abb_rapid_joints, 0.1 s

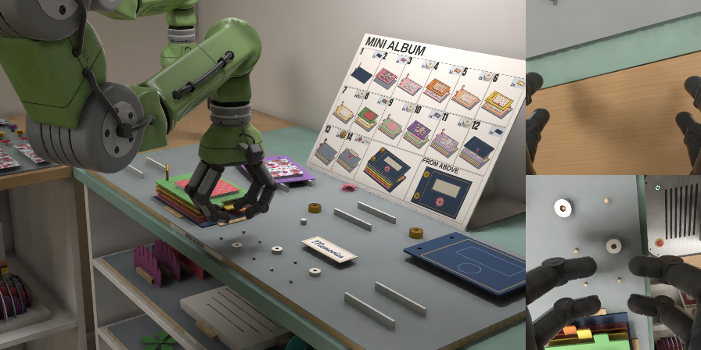R joints -26 -33 48 88 133 130 -12, 346 -67 857, 0 0 -100, -99 14 0, 24, tips 18 -20 131, 18 20 131, -18 19 131, -18 -19 130. L joints 29 36 24 29 35 -109 -11, 576 477 887, 0 0 -100, -96 28 0, 122, tips 18 69 147, 18 -69 146, -18 -69 147, -18 69 147. Torso joints 782. Base. Camera -225 -936 1277, 55 77 -32, 81 -58 1
T_ROB_R: MoveAbsJ [-26.3,-32.7,47.8,88.3,133.1,129.5,-12.3], vmax, fine, tool0;
T_ROB_R: g_MoveTo 23.6;
T_ROB_R: Set_thumb [18.5,-19.9,130.9];
T_ROB_R: Set_index [18.4,19.6,130.9];
T_ROB_R: Set_middle [-18.4,19.5,131.0];
T_ROB_R: Set_ring [-18.4,-19.0,130.2];
T_ROB_L: MoveAbsJ [29.5,36.4,23.6,29.4,35.0,-108.9,-10.9], vmax, fine, tool0;
T_ROB_L: g_MoveTo 121.8;
T_ROB_L: Set_thumb [18.4,69.2,146.9];
T_ROB_L: Set_index [18.4,-68.6,146.5];
T_ROB_L: Set_middle [-18.4,-69.0,146.7];
T_ROB_L: Set_ring [-18.4,68.9,146.5];
Set_torso [781.6];
Set_base [0.0,0.0,0.0];

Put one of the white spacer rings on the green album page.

T_ROB_R: MoveAbsJ [-26.3,-31.4,44.9,87.8,135.3,126.0,-10.0], vmax, fine, tool0;
T_ROB_R: g_MoveTo 24.2;
T_ROB_R: Set_thumb [18.4,-19.9,130.9];
T_ROB_R: Set_index [18.4,19.9,131.1];
T_ROB_R: Set_middle [-18.4,19.7,131.1];
T_ROB_R: Set_ring [-18.4,-19.1,130.1];
T_ROB_L: MoveAbsJ [29.4,36.3,23.7,29.5,35.0,-109.0,-10.8], vmax, fine, tool0;
T_ROB_L: g_MoveTo 121.7;
T_ROB_L: Set_thumb [18.4,68.8,146.9];
T_ROB_L: Set_index [18.4,-68.7,146.4];
T_ROB_L: Set_middle [-18.4,-68.4,146.3];
T_ROB_L: Set_ring [-18.4,69.0,146.5];
Set_base [0.1,0.1,0.0];
